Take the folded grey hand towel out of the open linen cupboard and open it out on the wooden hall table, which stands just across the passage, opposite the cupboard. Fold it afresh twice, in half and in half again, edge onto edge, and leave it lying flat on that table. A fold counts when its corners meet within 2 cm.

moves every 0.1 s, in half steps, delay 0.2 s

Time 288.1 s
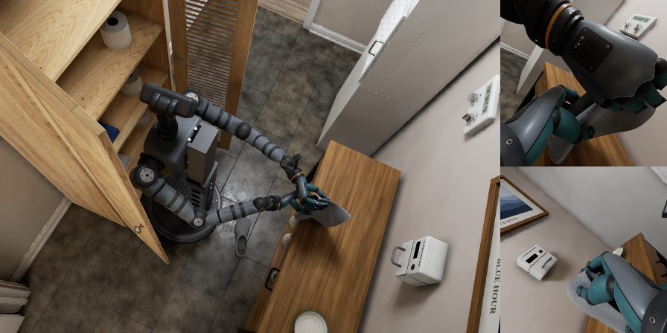C567 R625836354592494461461491408008t513536624i522559626m504559627r488557622l473553609e545863440 L620867357587519456455500411036t516478625i521429626m504426626r487428622l472427609e502868341

L492498502t500498500i500502500m500501500r500504500l500504500
Lt501491498i500505499m500503499r500505500l500506500
Lt501485496i500508498m500504499r500505500
Lt501487496l500504500
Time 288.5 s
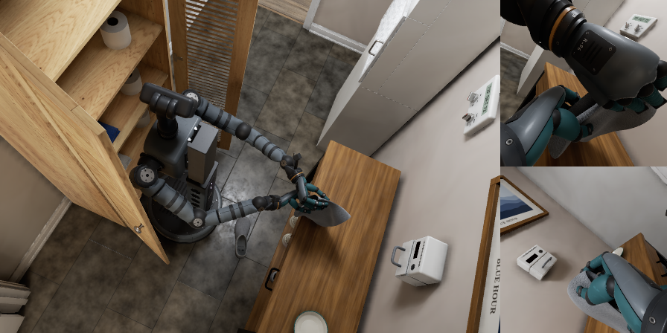C567 R625836354592494461461491408008t513536624i522559626m504559627r488557622l473553609e545863440 L619867358587519456455500411027t515473625i521433626m504431625r488434622l472432609e501869340

Lt500493498
Lt500498500i500503500r500502499l500502500
Lt500500501i500502500
R492498502 Lt500501501r500503500
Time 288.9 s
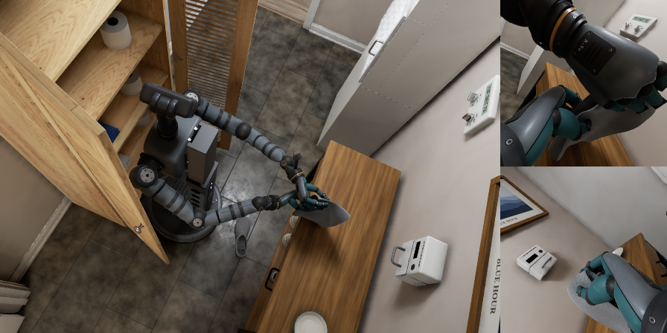C567 R625836354592494461461491408008t513536624i522559626m504559627r488557622l473553609e545863440 L619867358587519456455500411015t516465623i521437625m504435624r487437622l472436609e501869340

L495500504r500503500l500502500
R492498502
Lt499500500m500500501
Li500501500
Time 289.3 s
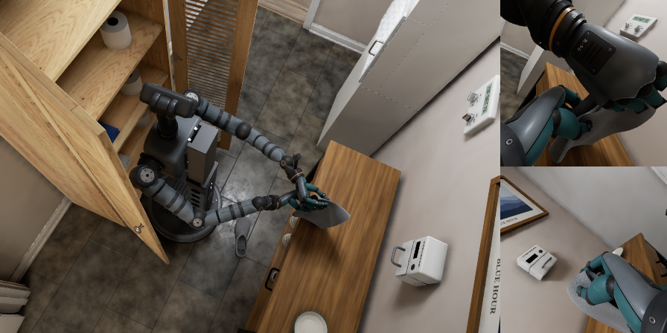C567 R625836355592494462461491408008t513536624i522559626m504559627r488557622l473553609e545863440 L619868358587519456455500411017t516468624i521437625m504435624r487440622l472439609e501869340

Lt499500500
Lm500501500r500502500
Li500502500l500501500
hold
